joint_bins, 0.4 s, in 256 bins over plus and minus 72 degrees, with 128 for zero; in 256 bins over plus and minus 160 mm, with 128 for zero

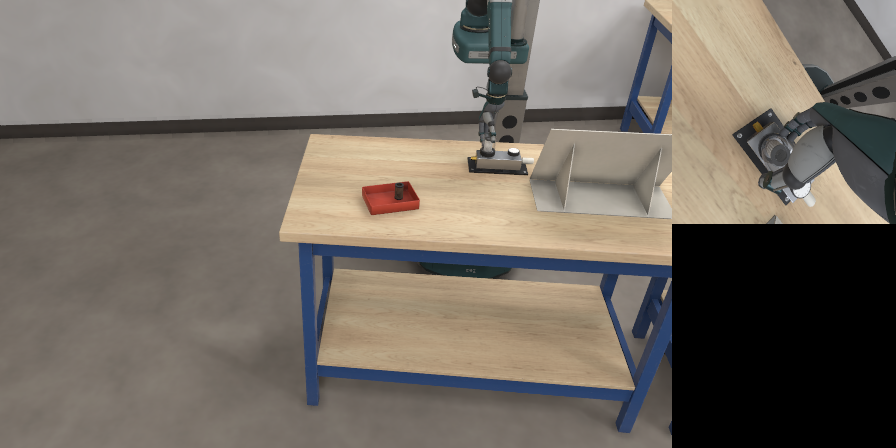R joints -89 56 79 46 169, 78 613 958, -10 58 -80, 14 -79 -59, 65, tips 16 6 124, 21 84 125, 4 88 125. Torso joints 775. Base. Camera 494 2543 1960, 5 -82 -58, -100 -5 -1

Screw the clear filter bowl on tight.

130 128 128 129 99 200 128 127 128 128 130 128 128 129 128 128 128 128 128
